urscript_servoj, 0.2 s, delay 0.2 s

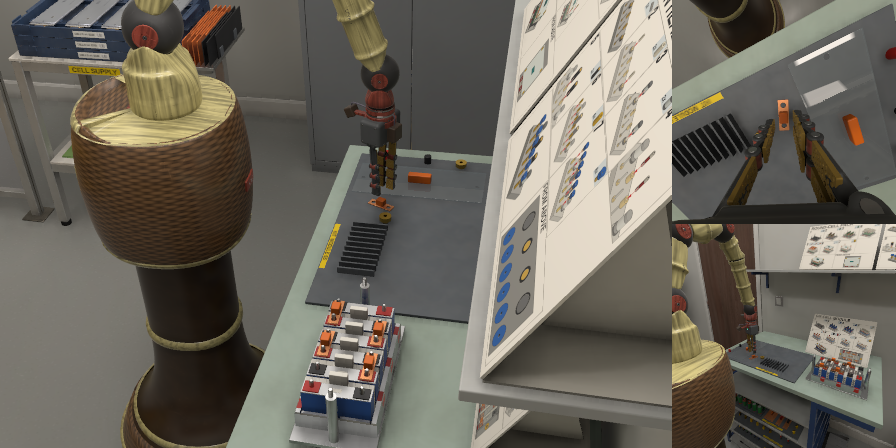R joints -4 20 45 96 -1 19 31, 505 35 71, 0 -1 -100, 44 90 -1, 28. Torso joints 407. Base. Camera 707 -1544 1136, -16 79 -59, 99 16 -4
servoj([-0.0754, 0.3467, 0.7844, 1.6717, -0.0180, 0.3395, 0.5491])
rq_move(201)
set_torso([0.407])
set_base([0.000, 0.000, 0.0000])

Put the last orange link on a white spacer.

servoj([-0.0769, 0.4049, 0.8061, 1.6367, -0.0234, 0.2965, 0.5475])
set_base([0.000, 0.000, 0.0001])
